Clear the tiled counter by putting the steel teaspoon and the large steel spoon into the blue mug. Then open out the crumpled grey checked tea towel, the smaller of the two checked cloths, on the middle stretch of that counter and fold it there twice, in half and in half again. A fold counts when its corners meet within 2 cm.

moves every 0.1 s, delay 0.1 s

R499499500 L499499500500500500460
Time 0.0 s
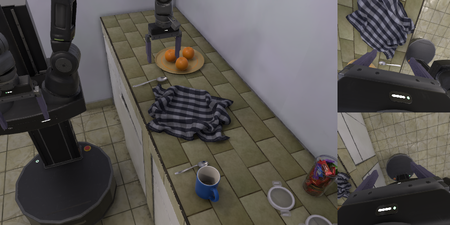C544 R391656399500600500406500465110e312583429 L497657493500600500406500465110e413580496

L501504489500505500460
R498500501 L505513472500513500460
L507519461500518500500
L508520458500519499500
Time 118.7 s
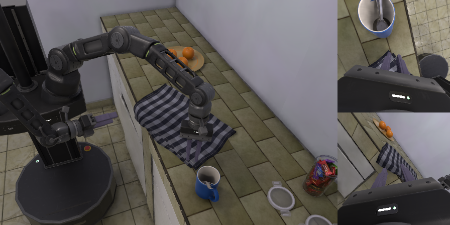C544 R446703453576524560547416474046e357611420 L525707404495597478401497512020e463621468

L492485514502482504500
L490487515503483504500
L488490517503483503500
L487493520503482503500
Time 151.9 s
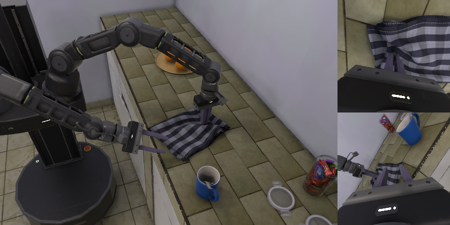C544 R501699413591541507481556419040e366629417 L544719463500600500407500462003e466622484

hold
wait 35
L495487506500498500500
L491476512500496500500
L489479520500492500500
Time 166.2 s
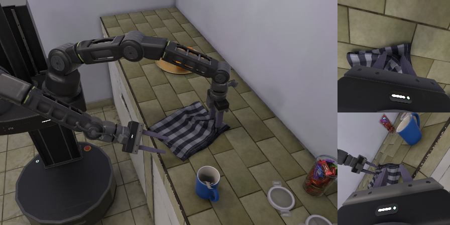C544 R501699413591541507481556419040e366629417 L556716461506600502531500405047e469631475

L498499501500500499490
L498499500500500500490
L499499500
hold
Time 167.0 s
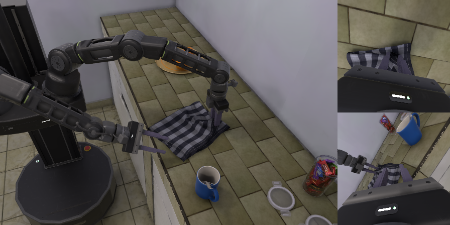C544 R501699413591541507481556419040e366629417 L556716461507600502531500405027e469631475

L498498501500500500491
L498499501500500500492
L499499500500500500495
hold
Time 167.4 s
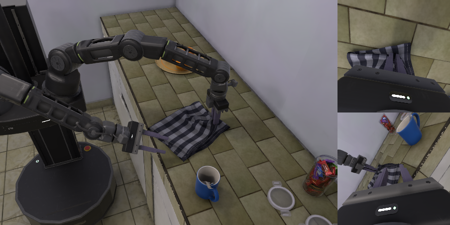C544 R501699413591541507481556419040e366629417 L555716461507600502531500405008e469631475

hold
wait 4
L498499501
hold
hold
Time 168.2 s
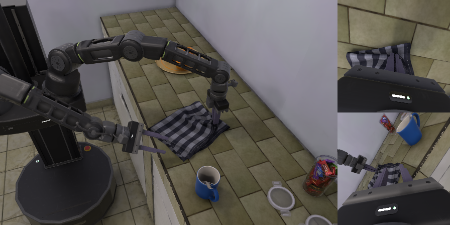C544 R501699413591541507481556419040e366629417 L556716461506600502531500405003e469631475

hold
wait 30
L501496498499506496500e499492506
L504493495498512494500
L507492493498514494500
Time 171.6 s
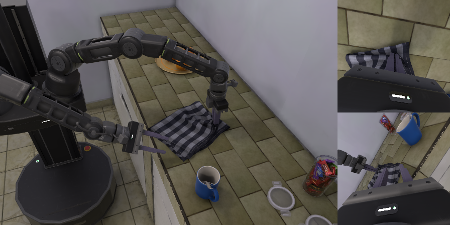C544 R501700413591541507481556419040e366629417 L556716460510599501525498403003e469629476

L508495492500515494500
L509498492501515494500
L510500491501515495500
L510500492502515495500
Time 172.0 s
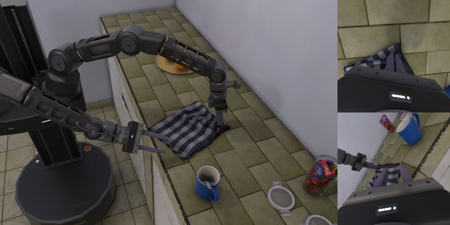C544 R501699413591541507481556419040e366629417 L561714456518598498503497400003e468626477

L509500493502513496500
L505499495501508497500
L502499498
hold
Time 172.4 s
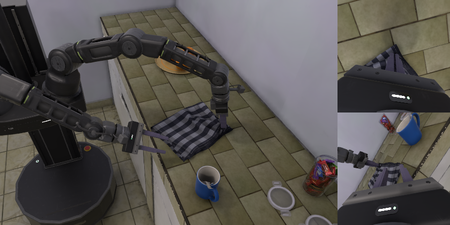C544 R501699413591541507481556419040e366629417 L564715454522597497486500401003e469629477

hold
L498499501
hold
L498499501500501500500
L499502500500502500500
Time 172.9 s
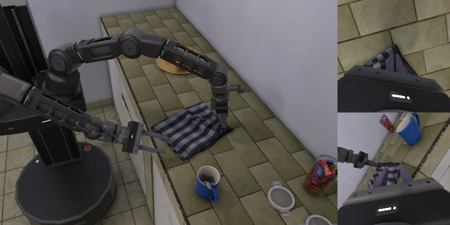C544 R501699413591541507481556419040e366629417 L564715453522597497487500401003e469629476

L499505499500503500540
L499503499500503500540
L499500500500501500540
L498499501500500499540
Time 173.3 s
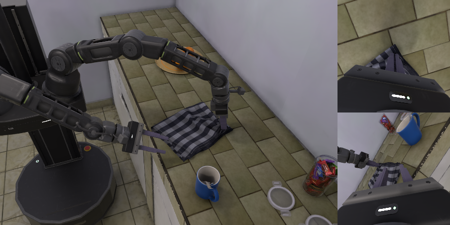C544 R501699413591541507481556419040e366629417 L565717453522597496483500401003e469631476

L498499501500500499540
L498498500500500500536
L499498500
hold
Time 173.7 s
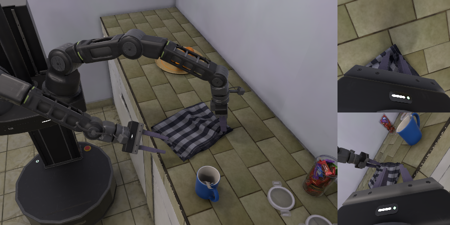C544 R501699413591541507481556419040e366629417 L565717453522597496483500401032e469630476

hold
hold
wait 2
L498497501
L497485500500502499500
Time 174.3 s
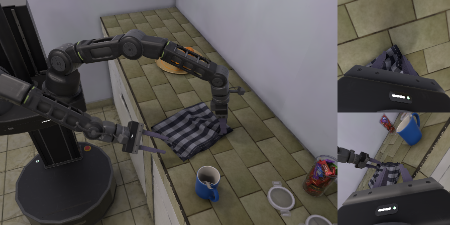C544 R501699413591541507481556419040e366629417 L565717453522597496483500401050e469630476

L496473498500504498500
L495468497500504497500
L495471498500504498500
L497481499500503499500
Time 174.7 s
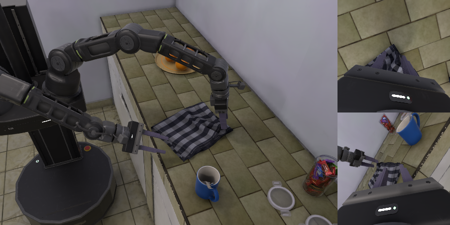C544 R501699413591541507481556419040e366629417 L564708452525597495479500402050e466623477

L498492500
hold
hold
hold
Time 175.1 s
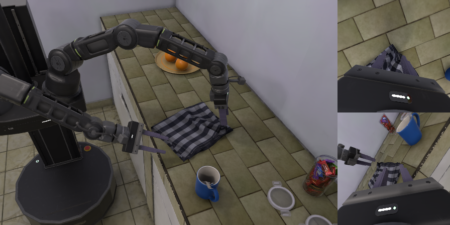C544 R501700413591541507481556419040e366629417 L563703452525597494476501403050e465621478

L498509498501500501496
L498520495
L499524494500500502500
L499521495500500502500
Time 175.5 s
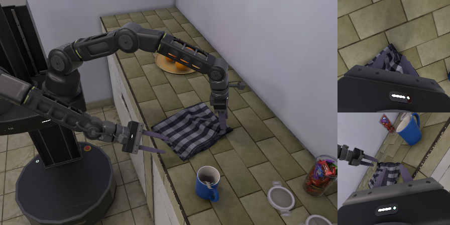C544 R501700413591541507481556419040e366629417 L563709450524597495476501403047e466623477

L498513497
hold
hold
L498499501500500500460
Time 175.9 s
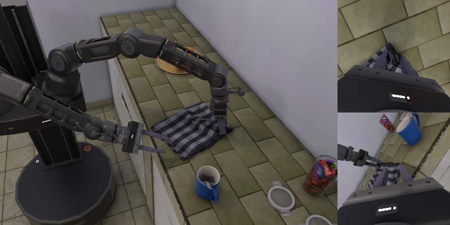C544 R501699413591541507481556419040e366629417 L563714449522597495476501403046e468628475

L499499501500500500460
L499499501500500500462
hold
hold
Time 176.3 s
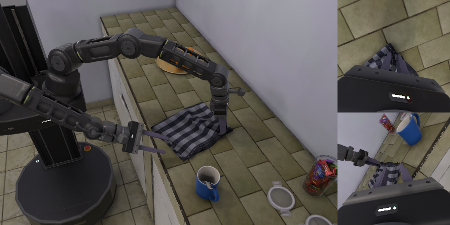C544 R501699413591541507481556419040e366629417 L563714449522597495476501403015e468628475

hold
hold
hold
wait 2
L505500502499498498500
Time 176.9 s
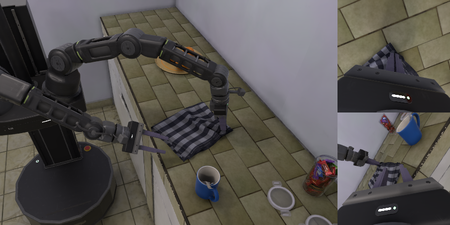C544 R501699413591541507481556419040e366629417 L563714449522597495476501403003e468628475

L511502504498496496500
L513504505497495495500
L513503505497495494500
L511504504498496494500
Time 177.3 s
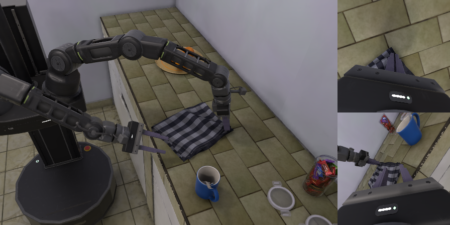C544 R501699413591541507481556419040e366629417 L568715450528596494482499402003e469630476

L508504503498497495500
L504502503499498497500
L501501502
hold
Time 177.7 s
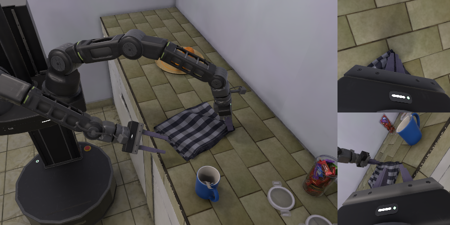C544 R501699413591541507481556419040e366629417 L572717451534594493486498401003e469630476

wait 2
L498500500500500500539
L498499500
hold
L498499500
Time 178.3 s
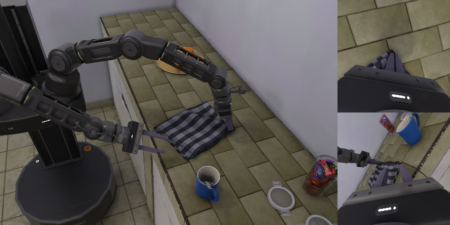C544 R501699413591541507481556419040e366629417 L572717451534594493486498401007e469630476

L498494501
L497475501
L495458500
L490458495501504501500
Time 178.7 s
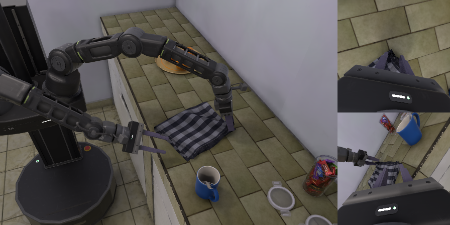C544 R501700413591541507481556419040e366629417 L572710451534594493486498401042e468628477

L485470491503509503500
L482484486504513504500
L480492483505516504500
L478497483505517505500
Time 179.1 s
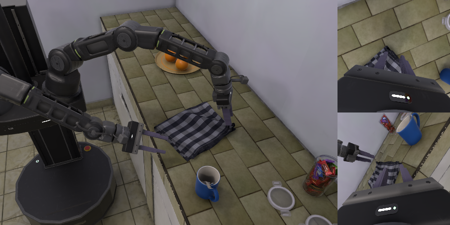C544 R501699413591541507481556419040e366629417 L565699446529596493471501404042e465622476

L478497482505517505500
L477498482505517505500
L476499482505517505500
L476500481504517505500
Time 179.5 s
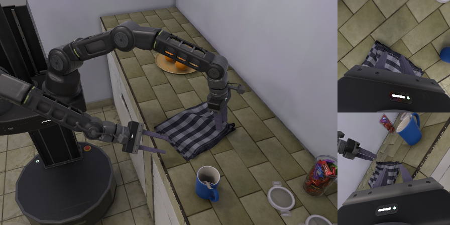C544 R501699413591541507481556419040e366629417 L556699438520598494446506416042e464620473

L476500481503517505500
L475501481503518505500
L475501482503518504500
L474501482503517504500
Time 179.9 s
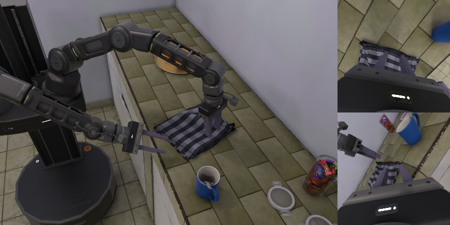C544 R501699413591541507481556419040e366629417 L546700430511599495425505434042e463619470

L474501482503517505500
L475502481503517505500
L476504482503517504500
L478513486503513503500
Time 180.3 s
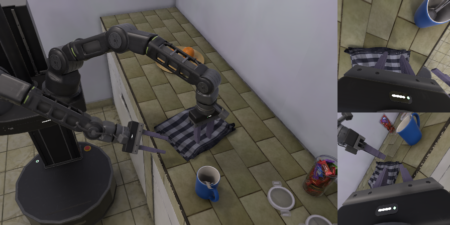C544 R501699413591541507481556419040e366629417 L535701421503600498410502456042e461619467

L481522490502508502500
L488517494
L495506498500501501500
hold
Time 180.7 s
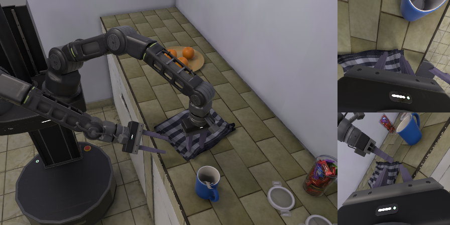C544 R501699413591541507481556419040e366629417 L529708417501600500406501465042e461619464

hold
hold
R479490500 L497500501500508499493
R462483498 L495501501500516499500
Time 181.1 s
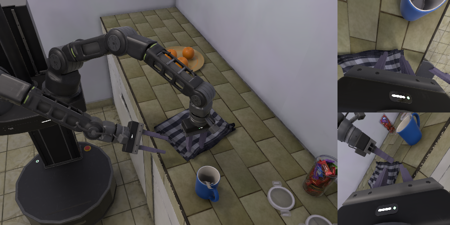C544 R500699413591541507481556419040e366629417 L529708417500600500406500467042e461620464

R470485498 L493501501500518500500
L494501501500518500500
L495503502500519500500
L495502501500519500500
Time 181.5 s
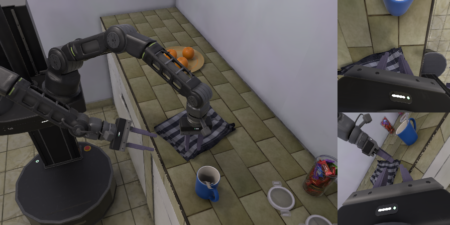C544 R491695412591541507481556419040e360618417 L527709417500600500400500495035e461619466

L493501501500519500500
L494501501500519500500
L494501501500518500500
L494502502500518500500
